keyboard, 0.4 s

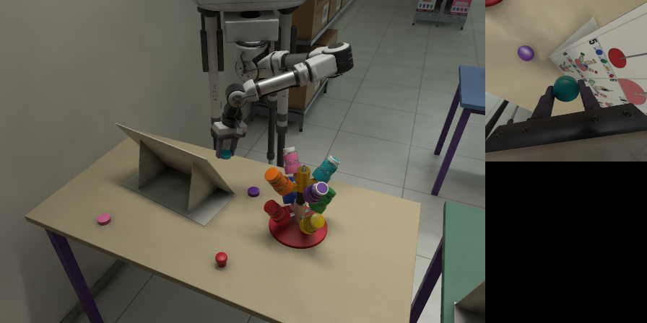R -74 746 1067, -20 98 -7, -83 -21 -51, 45. Base. Camera 926, -1 59 81, 100 2 0

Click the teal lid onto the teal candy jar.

> d90 r59 s24 k1 q5 j6 x10
